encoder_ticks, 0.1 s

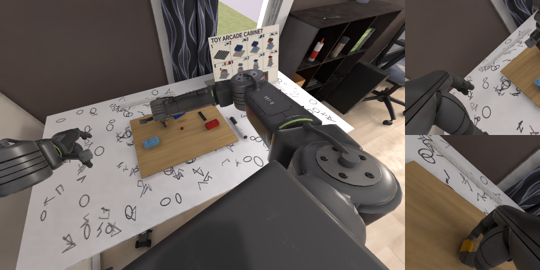R joints 75 31 -100 87 38 -68 92, 598 -142 732, -1 0 -100, 95 -32 -1, 8, tips 13 24 104, 14 52 105, 5 38 52, -9 36 47, -18 35 43. L joints 108 50 -115 134 41 -66 89, 478 122 904, 17 -3 -99, -97 17 -17, 81, tips 12 8 104, 20 -86 105, 5 -87 105, -9 -34 55, -18 -33 50. Torso joints 625. Base. Head -33 55. Camera 115 -39 1285, 48 -32 -82, -55 -84 0
2900,2403,908,3041,2482,1270,3094,8,13,24,104,14,52,105,5,38,52,-9,36,47,-18,35,43,3278,2618,741,3570,2520,1301,3063,81,12,8,104,20,-86,105,5,-87,105,-9,-34,55,-18,-33,50,625,0,0,2048,1671,2669

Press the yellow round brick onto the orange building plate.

2898,2372,911,3018,2490,1217,3157,0,14,37,101,16,37,99,5,38,52,-9,35,47,-18,35,43,3274,2618,739,3569,2514,1302,3066,81,13,8,104,20,-85,105,5,-87,105,-9,-34,55,-18,-33,50,628,0,0,2048,1671,2669
